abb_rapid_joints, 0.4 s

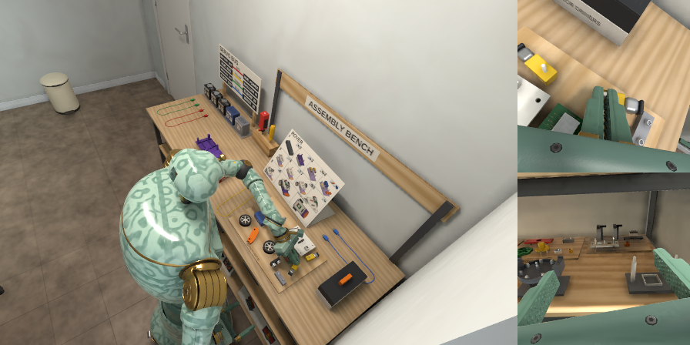R joints -19 39 -59 83 35 79 113, 208 -218 733, 96 26 -7, 27 -94 19, 110. L joints 69 13 -89 99 -156 58 28, 453 -130 927, 34 -61 -71, -80 -58 11, 4. Torso joints 355. Base. Camera 40 -531 2033, 28 61 -74, 94 -32 9
T_ROB_R: MoveAbsJ [-19.3,38.9,-58.6,82.7,35.4,78.6,113.4], vmax, fine, tool0;
T_ROB_R: g_MoveTo 110.0;
T_ROB_L: MoveAbsJ [69.0,12.9,-89.0,98.9,-155.7,58.4,27.6], vmax, fine, tool0;
T_ROB_L: g_MoveTo 3.7;
Set_torso [354.7];
Set_base [0.0,0.0,0.0];

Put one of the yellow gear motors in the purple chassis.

T_ROB_L: MoveAbsJ [67.1,19.2,-81.6,103.0,-146.1,60.7,32.9], vmax, fine, tool0;
T_ROB_L: g_MoveTo 0.0;
